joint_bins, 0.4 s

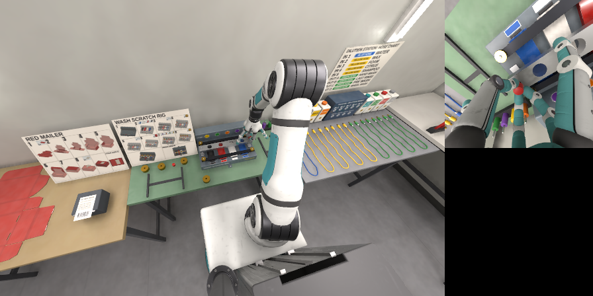R joints 17 31 108 0 41 -16, 550 -149 119, 0 0 -100, 100 -2 0, 13, tips 0 -13 146, 90 -29 145, 8 11 146, -9 12 147, -99 -32 140. Torso joints 721. Base. Head -14 54. Camera 13 168 837, 56 -14 -81, -25 -97 0

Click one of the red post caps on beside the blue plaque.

128 129 128 128 127 128 1 128 128 128 128 128 128 128 128 128 128 128 128 128 128 128 128 128 128 128 128 128
